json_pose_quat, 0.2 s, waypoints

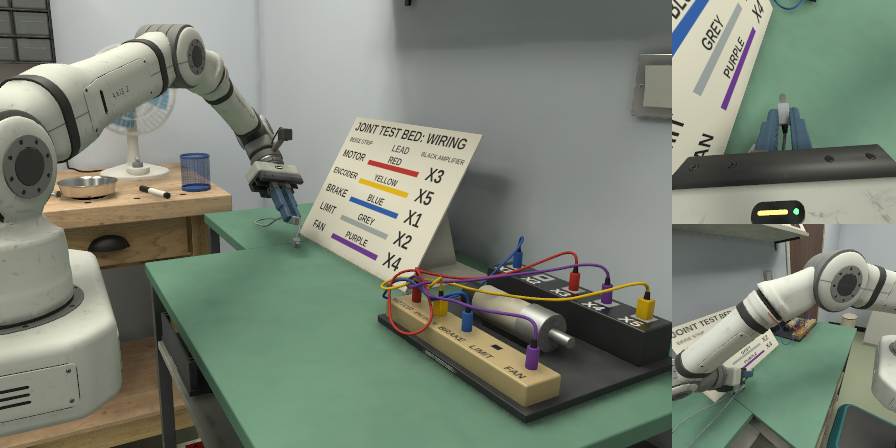R 555 378 82, 8 -74 -67, -94 -28 20, 13. Base. Camera 124 -710 372, 43 87 -26, 90 -44 1
{"arm": {"position": [0.555, 0.378, 0.082], "rotation": [0.308, 0.757, -0.513, 0.263], "gripper": 0.013}, "base": [0.000, 0.000, 0.000]}

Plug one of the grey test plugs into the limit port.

{"arm": {"position": [0.563, 0.315, 0.108], "rotation": [0.367, 0.830, -0.362, 0.213], "gripper": 0.000}}
